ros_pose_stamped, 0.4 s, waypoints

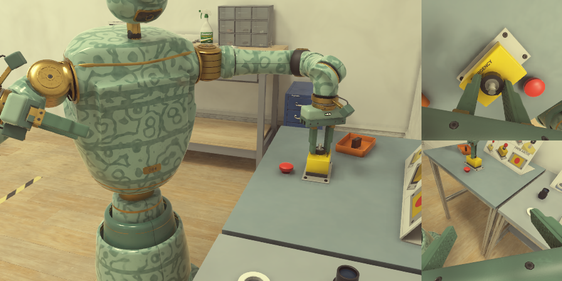R 451 -266 1100, 24 85 -47, 93 -7 35, 110. L 483 365 922, -1 0 -100, -37 -93 0, 32. Base. Camera 1137 -410 1345, -78 50 -38, 54 84 -2
right_pose: {position: {x: 0.4508, y: -0.2659, z: 1.0998}, orientation: {x: -0.565, y: -0.644, z: -0.466, w: 0.223}}
right_gripper: {position: 0.1100}
left_pose: {position: {x: 0.4834, y: 0.3651, z: 0.9224}, orientation: {x: -0.982, y: 0.187, z: 0.003, w: 0.001}}
left_gripper: {position: 0.0317}
base: {forward: 0.0000, left: 0.0000, turn_left: 0.000}

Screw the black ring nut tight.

right_pose: {position: {x: 0.4511, y: -0.2664, z: 1.0996}, orientation: {x: -0.565, y: -0.644, z: -0.466, w: 0.223}}
left_pose: {position: {x: 0.4857, y: 0.3640, z: 0.9221}, orientation: {x: -0.808, y: 0.589, z: 0.001, w: -0.004}}
left_gripper: {position: 0.0187}
base: {forward: -0.0001, left: 0.0000, turn_left: -0.001}
